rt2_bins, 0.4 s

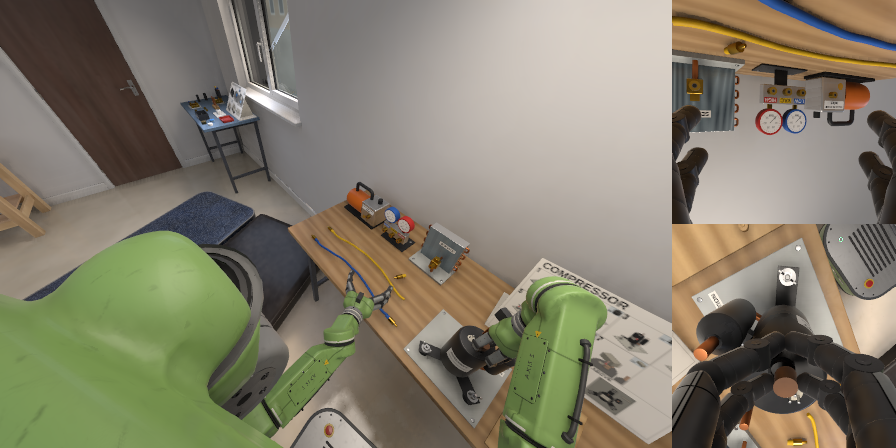R 471 -143 214, 0 0 -100, -78 63 0, 0, tips 18 -5 147, 18 8 147, -18 17 147, -18 -15 147. L 503 215 123, 94 17 -31, -18 98 -1, 126, tips 18 71 147, 18 -71 147, -18 -71 147, -18 71 146. Base. Camera 97 51 825, 57 44 -69, 61 -79 0

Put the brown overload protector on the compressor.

0 130 126 126 128 128 128 255 128 128 128 128 128 128 128 128 128 128 128 128 128 128 128 128 128 128 1 128 128 128 128 128 128 128 128 128 128 128 128 128 128 128
